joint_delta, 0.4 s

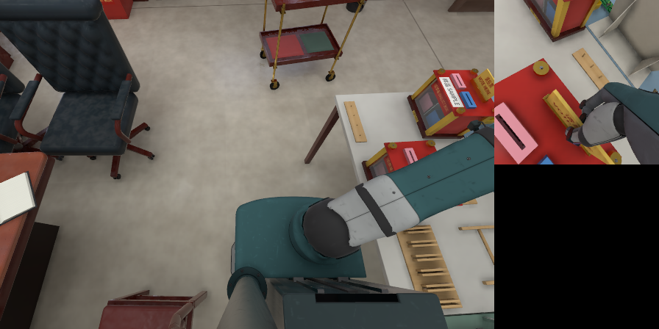R joints 68 47 86 39 9, 292 -512 1027, -9 47 -88, 21 -85 -48, 0, tips 16 45 122, 20 41 67, 4 40 66. Torso joints 788. Base. Head 0 66. Camera 0 173 1716, 41 0 -91, 0 -100 0

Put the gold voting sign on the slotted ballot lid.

R500508498493501500t500515494i501498499m500498500
